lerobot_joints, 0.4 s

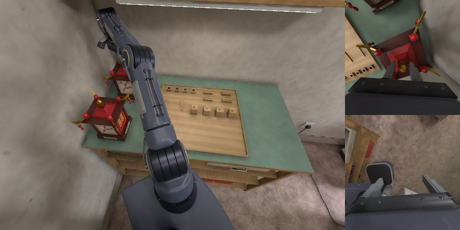R joints 28 1 1 83 -18 87 -28, 342 -463 348, 0 0 -100, 0 -100 0, 110. L joints 79 43 -32 25 25 94 114, 93 811 226, 1 0 -100, -46 89 0, 37. Torso joints 480. Base. Head 62 55. Camera 5 65 723, 27 51 -82, 88 -47 0
{"right_j1.pos": 27.7, "right_j2.pos": 1.0, "right_j3.pos": 0.7, "right_j4.pos": 82.9, "right_j5.pos": -17.8, "right_j6.pos": 86.9, "right_j7.pos": -27.5, "right_grip.pos": 100, "left_j1.pos": 78.6, "left_j2.pos": 43.0, "left_j3.pos": -31.8, "left_j4.pos": 25.2, "left_j5.pos": 24.6, "left_j6.pos": 94.2, "left_j7.pos": 114.5, "left_grip.pos": 33, "t1.pos": 480.3, "forward.pos": 0.0, "left.pos": 0.0, "turn_left.pos": 0.0, "pan.pos": 62.0, "tilt.pos": 55.0}

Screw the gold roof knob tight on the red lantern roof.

{"right_j1.pos": 27.7, "right_j2.pos": 1.0, "right_j3.pos": 0.7, "right_j4.pos": 82.9, "right_j5.pos": -17.8, "right_j6.pos": 86.9, "right_j7.pos": -27.5, "right_grip.pos": 100, "left_j1.pos": 78.7, "left_j2.pos": 43.2, "left_j3.pos": -31.8, "left_j4.pos": 24.8, "left_j5.pos": 24.6, "left_j6.pos": 94.5, "left_j7.pos": 114.6, "left_grip.pos": 28, "t1.pos": 480.3, "forward.pos": 0.0, "left.pos": 0.0, "turn_left.pos": 0.0, "pan.pos": 61.9, "tilt.pos": 55.0}
